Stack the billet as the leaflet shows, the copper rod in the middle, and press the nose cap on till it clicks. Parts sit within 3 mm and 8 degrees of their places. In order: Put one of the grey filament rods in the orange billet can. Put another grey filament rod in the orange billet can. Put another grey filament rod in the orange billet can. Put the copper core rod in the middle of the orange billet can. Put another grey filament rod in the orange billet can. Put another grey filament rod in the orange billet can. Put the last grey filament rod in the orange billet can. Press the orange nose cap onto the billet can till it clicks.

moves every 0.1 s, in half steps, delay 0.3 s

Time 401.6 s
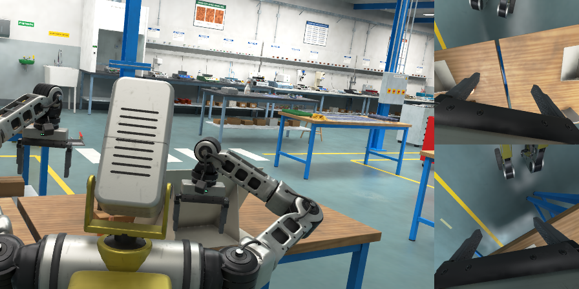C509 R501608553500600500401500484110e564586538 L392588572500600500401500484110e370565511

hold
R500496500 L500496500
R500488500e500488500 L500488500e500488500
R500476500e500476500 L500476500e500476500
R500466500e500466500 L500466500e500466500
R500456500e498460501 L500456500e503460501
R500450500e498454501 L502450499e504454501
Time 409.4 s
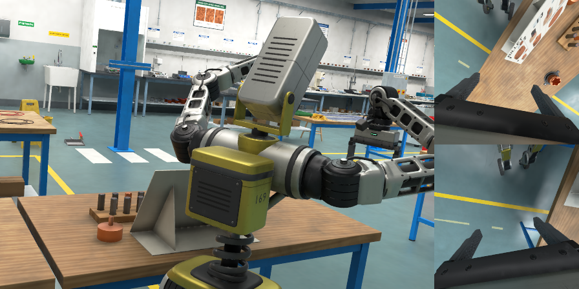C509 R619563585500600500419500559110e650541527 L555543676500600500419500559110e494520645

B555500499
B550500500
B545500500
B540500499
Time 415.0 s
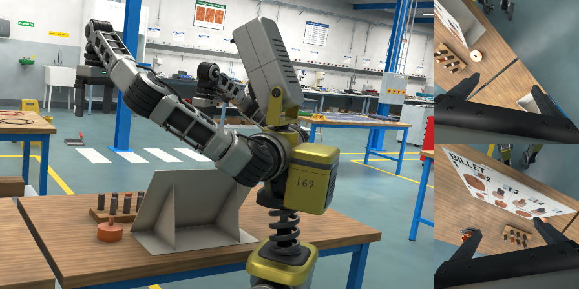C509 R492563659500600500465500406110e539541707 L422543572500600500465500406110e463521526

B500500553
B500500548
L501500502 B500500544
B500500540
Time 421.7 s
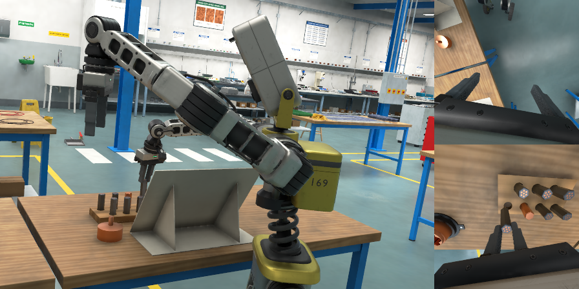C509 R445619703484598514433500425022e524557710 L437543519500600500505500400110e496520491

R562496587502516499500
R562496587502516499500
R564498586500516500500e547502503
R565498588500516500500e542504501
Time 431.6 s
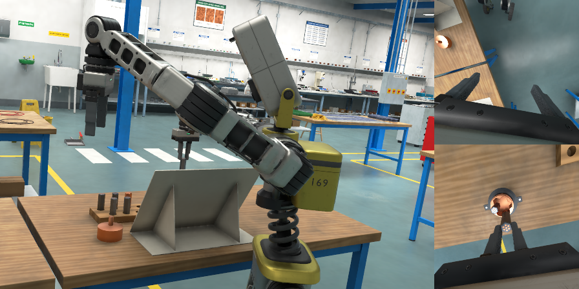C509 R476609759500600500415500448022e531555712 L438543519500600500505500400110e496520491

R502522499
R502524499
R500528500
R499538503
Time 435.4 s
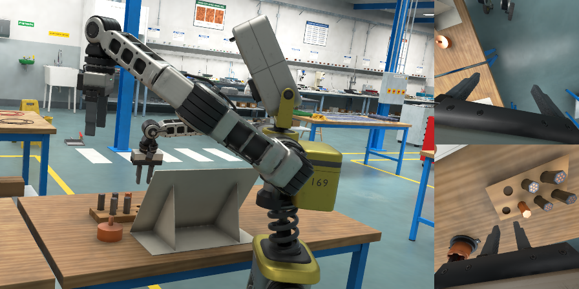C509 R443622695493599516409500458030e515559707 L438543519500600500505500400110e496520491

R486520469501500502500
R496516487
R501508496500500500500
hold
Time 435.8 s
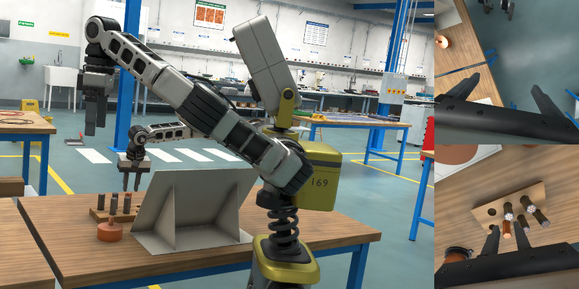C509 R435625678492598519409500460030e503561700 L438543519500600500505500400110e496520491

R500500500
hold
R500506500
R497518499500502500500
R497524499
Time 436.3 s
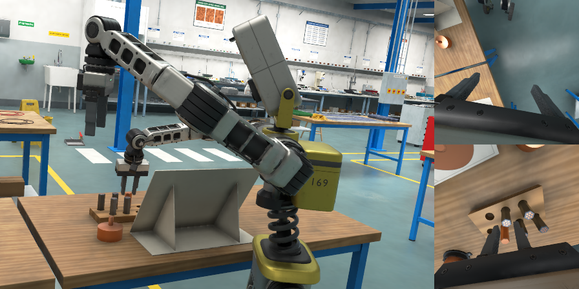C509 R434628677492598519408500460030e502562699 L438543519500600500505500400110e496520491

R499522498
R500514500
R500506500
R500502500
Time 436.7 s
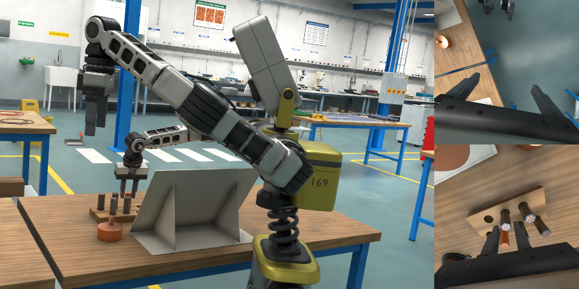C509 R434631676492598519408500460030e501563698 L438543519500600500505500400110e496520491

hold
hold
R500500500500502500470
hold
hold
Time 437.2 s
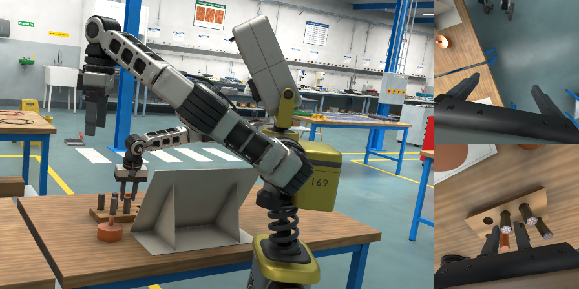C509 R434633676492598519408500461030e501564698 L438543519500600500505500400110e496520491

hold
R500486500
R498462501
R499434504
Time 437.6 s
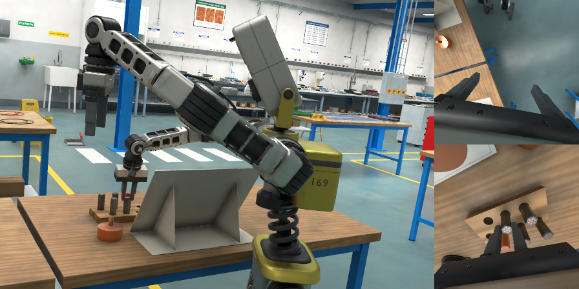C509 R434633676492598519408500461022e501564698 L438543519500600500505500400110e496520491

R505416509
R517418526500498500500
R532434553
R543456574500498500500
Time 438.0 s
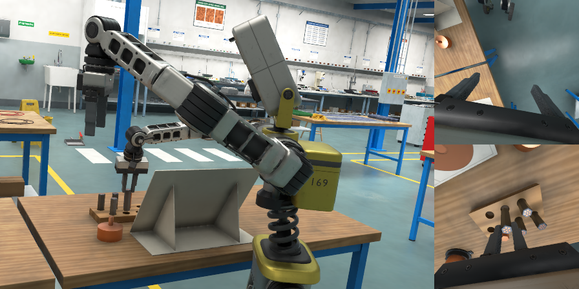C509 R434623677492598519408500461022e502561699 L437543519500600500505500400110e496520491

R548476581500496500500
R548488583500494500500
R549492585
R551492584500496500500
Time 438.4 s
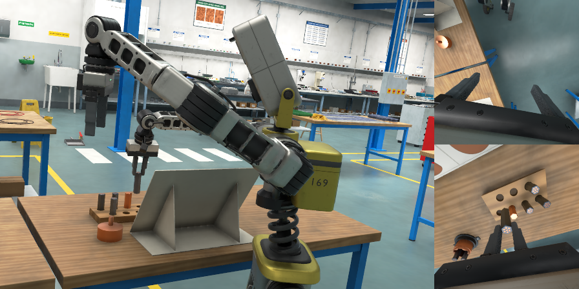C509 R441611690491598519409500460022e511557705 L438543519500600500505500400110e496520491

R549492585500494500500
R548492587502494499500
R548494587502496499500
R548494587500496500500
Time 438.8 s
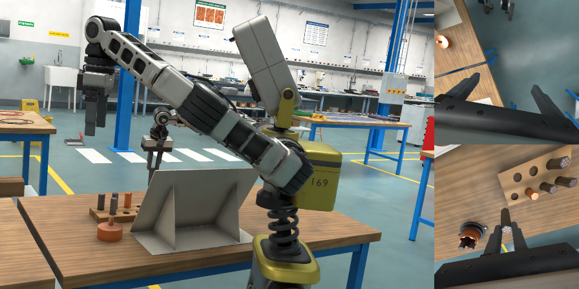C509 R452609708491598518410499456022e527556711 L438543519500600500505500400110e496520491

R550494587500494500500
R552494586
R554494587502496499500e540504499 Le502500499
R554494587502496499500
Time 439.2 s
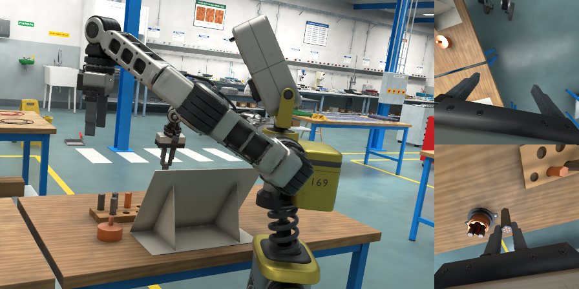C509 R463608728490598518412500452022e539555713 L438543519500600500505500400110e496520491

R551496584500496500500
R547498577
R538500563502498499500
R528502546
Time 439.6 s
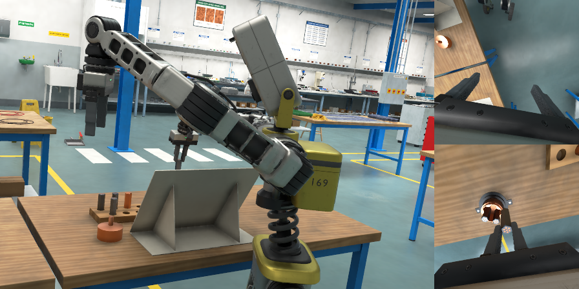C509 R474607747490598518414500449022e548555713 L438543519500600500505500400110e496520491

R516502530
R509500516
R502500506
hold
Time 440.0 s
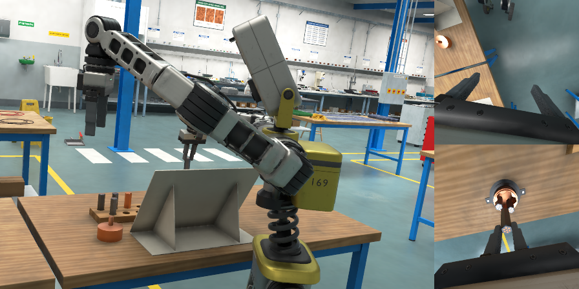C509 R482608760489598518414500448022e550555713 L438543519500600500505500400110e496520491

hold
hold
R497506499499500503500
R495518497
R497528499499500503500
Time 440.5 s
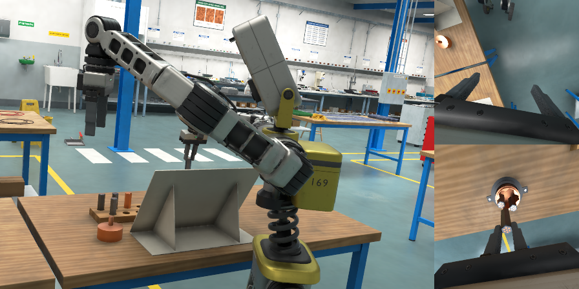C509 R482608761490598518414500448022e550555713 L438543519500600500505500400110e496520491

R500534500
R502536499
R499534498
R501540497
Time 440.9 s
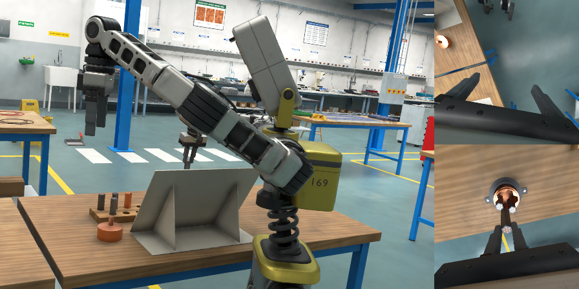C509 R482612761488598517414499448022e549555713 L438543519500600500505500400110e496520491

R501546497
R501538497
R499524498
hold
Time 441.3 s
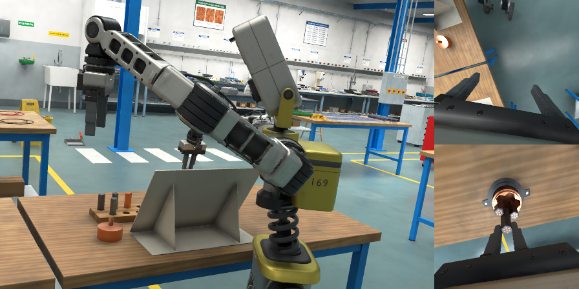C509 R482621761488598517414498448022e549555713 L438543519500600500505500400110e496520491

hold
hold
R500498500
R500500500500500500514
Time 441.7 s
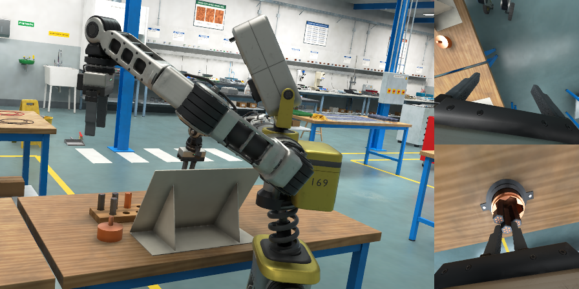C509 R482627761488598517414499448022e547555713 L438543519500600500505500400110e496520491

R500500500500500500508
hold
hold
R500498500
R500484500
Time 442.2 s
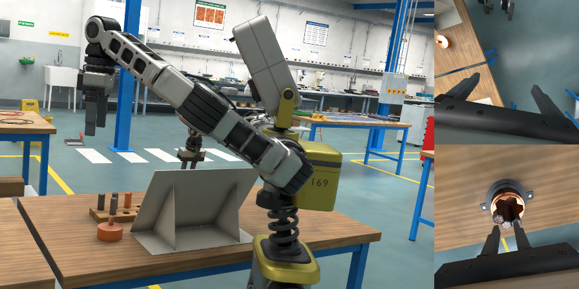C509 R482627761488598517414498448030e547555713 L438543519500600500505500400110e496520491

R496470495
R481464475
R465464451497498499500
R450478432497498497500
R443496422494500496500
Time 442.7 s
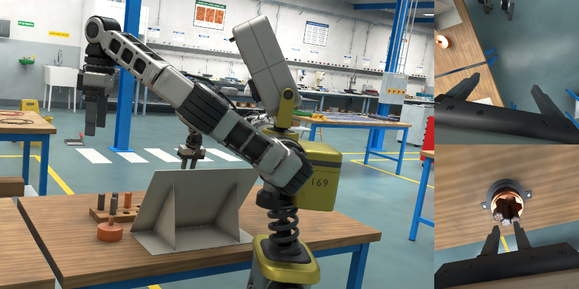C509 R481624760488598517414498448030e548555713 L438543519500600500505500400110e496520491

R441506418494500494500
R441506416492498494500
R443506416492498496500
R443506416492498496500
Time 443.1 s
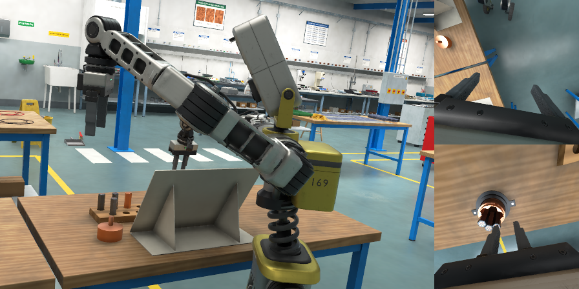C509 R472619747490598515415499448030e544555713 L438543519500600500505500400110e496520491

R441508416492498494500
R441508416492500494500e435502488
R443506416494500494500e434498484
R441506418494498496500e434500480
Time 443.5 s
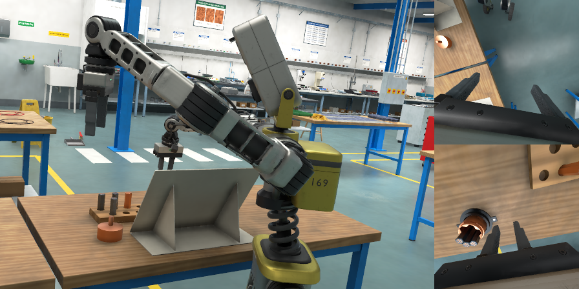C509 R459620728493599509415499447030e533556712 L438543519500600500505500400110e496520491

R440506421494498496500
R440508421492500496500
R447514429495500497500
R455520441496498499500
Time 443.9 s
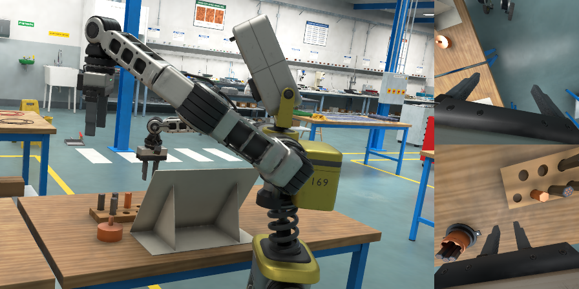C509 R446622710497600504416500446030e519557708 L438544519500600500505500400110e496520491

R470522461
R485520480500500500500
R496512493
hold
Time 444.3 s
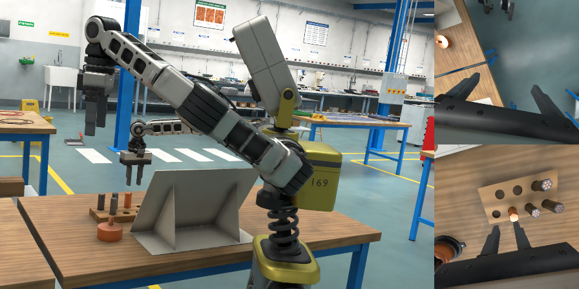C509 R434625694500600500416500446030e505559702 L438543519500600500505500400110e496520491

R501500502
hold
hold
hold
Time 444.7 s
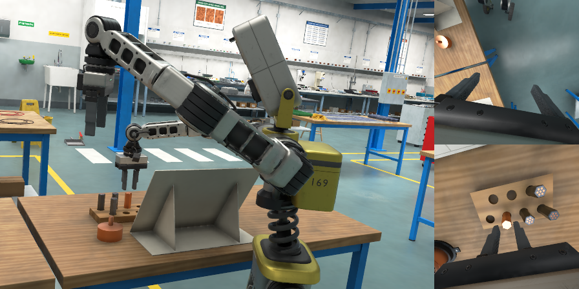C509 R432628692500600500416500446030e503560700 L438543519500600500505500400110e496520491

R500512500
R500524500
R498526501500502500500
R498520501
hold
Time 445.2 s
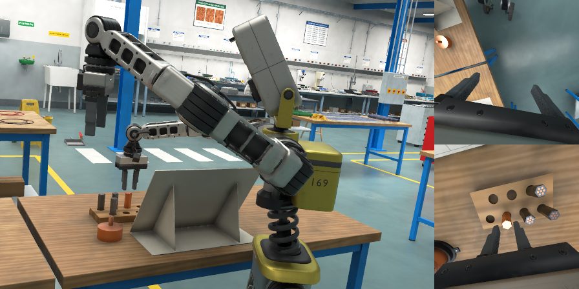C509 R432629692500600500416500446030e503560700 L438543519500600500505500400110e496520491

hold
R500500500
hold
R500500500500500500470
